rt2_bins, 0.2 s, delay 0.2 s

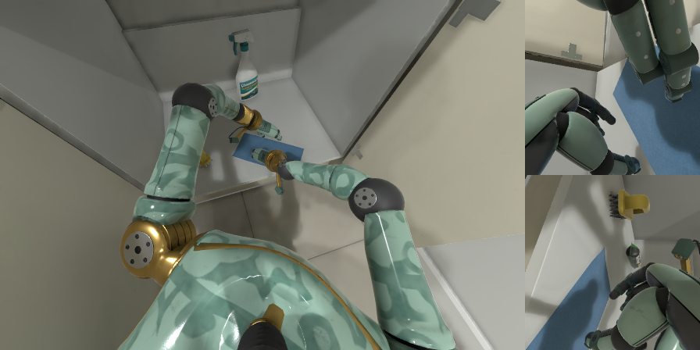R 436 192 53, 64 10 -76, -7 100 7, 31, tips 13 9 104, 13 70 105, 5 37 63. L 519 210 56, 44 9 -89, -22 97 -1, 32, tips 12 -9 105, 13 -70 105, 5 -37 62. Camera 112 32 576, 42 22 -88, 47 -89 0

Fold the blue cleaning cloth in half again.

0 128 128 128 128 128 128 155 128 128 128 128 128 128 128 128 128 128 128 128 128 128 128 155 128 128 128 128 128 128 128 128 128
